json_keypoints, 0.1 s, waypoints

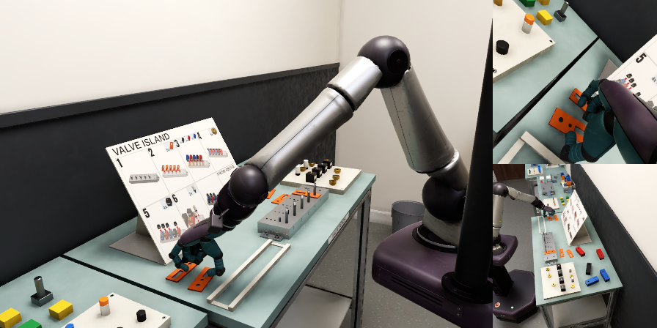R 323 507 19, 0 1 -100, 83 55 0, 27, tips 16 18 106, 16 76 107, 7 43 74, -10 41 66, -22 39 60. Base. Camera -299 829 472, 77 -57 -29, -60 -80 -3
{"arm": {"points": [322.9, 506.3, 138.6, 303.0, 494.1, 18.6, 342.1, 520.0, 18.6], "thumb": [16.1, 17.7, 106.3], "index": [16.3, 76.1, 107.3], "middle": [6.5, 43.2, 74.2], "ring": [-10.3, 40.6, 66.4], "little": [-21.7, 38.7, 60.0]}, "base": [0.0, 0.0, 0.000]}

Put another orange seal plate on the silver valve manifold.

{"arm": {"points": [323.4, 506.2, 117.1, 303.7, 494.1, -2.9, 342.4, 519.8, -2.8], "thumb": [16.2, 17.7, 106.1], "index": [15.8, 76.2, 107.2], "middle": [6.5, 43.4, 72.7], "ring": [-10.3, 40.6, 66.5], "little": [-21.4, 38.6, 60.0]}, "base": [-0.1, -0.1, 0.000]}
